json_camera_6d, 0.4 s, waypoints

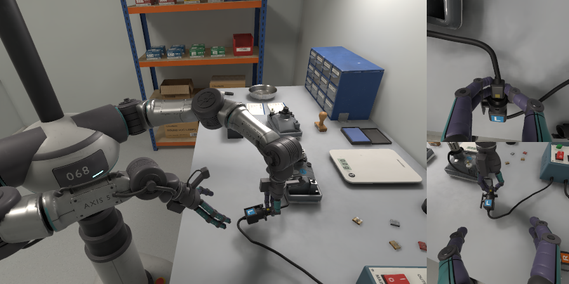R 7 138 519, 73 44 53, 32 46 -83, 80, tips 0 -46 96, 8 45 97, -8 45 97. L 146 168 611, -1 84 54, 8 54 -84, 11, tips 0 11 95, 8 -12 97, -8 -11 96. Camera 528, -5 -84 -54
{"right": {"position": [0.007, 0.138, 0.519], "rotation": [0.607, -0.770, -0.195, 0.322, 0.463, -0.826], "gripper": 0.080, "thumb": [0.000, -0.046, 0.096], "index": [0.008, 0.045, 0.097], "middle": [-0.008, 0.045, 0.097]}, "left": {"position": [0.146, 0.168, 0.611], "rotation": [0.997, -0.038, 0.069, 0.079, 0.536, -0.840], "gripper": 0.011, "thumb": [0.000, 0.011, 0.095], "index": [0.008, -0.012, 0.097], "middle": [-0.008, -0.011, 0.096]}}

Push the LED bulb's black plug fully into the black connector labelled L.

{"right": {"position": [0.006, 0.138, 0.519], "rotation": [0.607, -0.770, -0.195, 0.322, 0.463, -0.826], "gripper": 0.080, "thumb": [0.000, -0.046, 0.096], "index": [0.008, 0.045, 0.097], "middle": [-0.008, 0.045, 0.097]}, "left": {"position": [0.134, 0.174, 0.617], "rotation": [0.964, -0.139, 0.228, 0.267, 0.510, -0.817], "gripper": 0.000, "thumb": [0.000, -0.020, 0.068], "index": [0.008, 0.019, 0.077], "middle": [-0.008, 0.017, 0.078]}}
